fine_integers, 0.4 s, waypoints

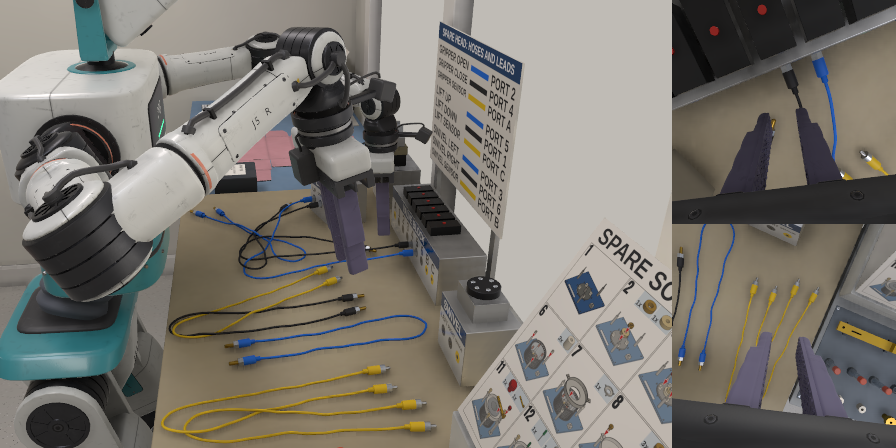R 404 -349 1102, 19 5 -98, 25 -97 0, 27. L 558 110 916, 7 -1 -100, -22 -97 0, 27. Base. Camera 270 -1067 1497, 14 89 -43, 99 -15 1
40449,-34851,110233,-30786,-3887,-3114,2724,55782,11042,91634,31150,-3516,1062,2712,0,0,0

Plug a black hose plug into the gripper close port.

40445,-34862,110233,-30795,-3884,-3116,2724,52446,14710,91147,29696,-9355,1156,2712,-2,-3,0
